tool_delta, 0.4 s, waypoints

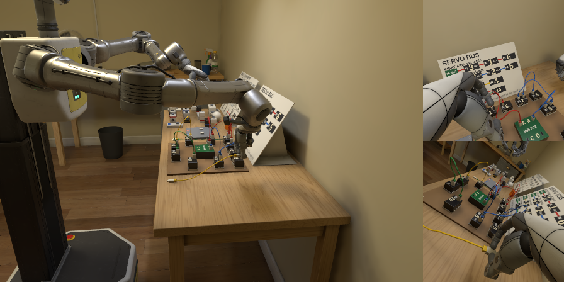R 110 414 969, 0 100 -1, -7 1 100, 0, tips 18 40 121, 23 63 123, 7 49 68, -11 46 60. L -50 274 1325, 4 91 -42, -99 -1 -12, 15, tips 16 -28 122, 18 -73 124, 7 -47 80, -11 -43 71. Base. Camera 1285, 0 35 94, 100 -1 0

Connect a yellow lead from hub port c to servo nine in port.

R537503419499500500500t505518492i499483491m500500500r500500500 L500500500500500500501t500500500i500501500m499500499r500500499 B500500500
